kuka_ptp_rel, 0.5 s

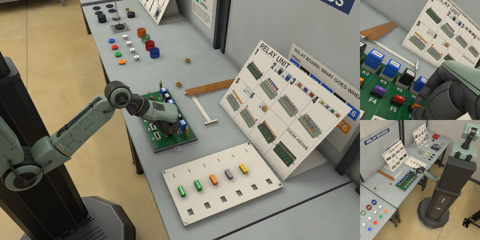R joints -88 -3 118 -17 -74 23, 140 486 40, 6 12 -99, 44 89 13, 0, tips 17 45 148, 22 68 150, 8 54 76, -13 52 67. Torso joints 633. Base. Camera 718 96 784, -56 43 -71, 61 79 -1

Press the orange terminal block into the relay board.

GRIP(11.8)
SET_thumb({thumb_x 1.8, thumb_y -9.1, thumb_z 1.1})
SET_index({index_x -1.6, index_y 8.1, index_z -0.1})
SET_middle({middle_x 0.1, middle_y -1.7, middle_z 11.6})
SET_ring({ring_x 0.0, ring_y -2.9, ring_z 11.1})
